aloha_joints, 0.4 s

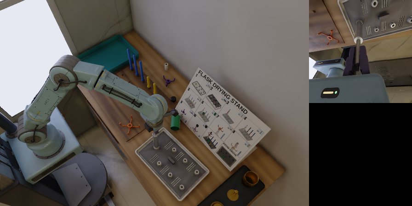R joints 20 36 -31 86 -2 75 103, 486 -354 207, -1 0 -100, 2 -100 0, 11. Torso joints 513. Base. Camera 246 -743 1145, 29 45 -84, 80 -60 -5
[0.357, 0.633, -0.534, 1.498, -0.035, 1.312, 1.798, 0.15, 0.513, 0.000, 0.000, 0.000]

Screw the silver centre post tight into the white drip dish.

[0.264, 0.674, -0.705, 1.506, 0.075, 1.355, 2.275, 0.00, 0.513, 0.000, 0.000, 0.000]
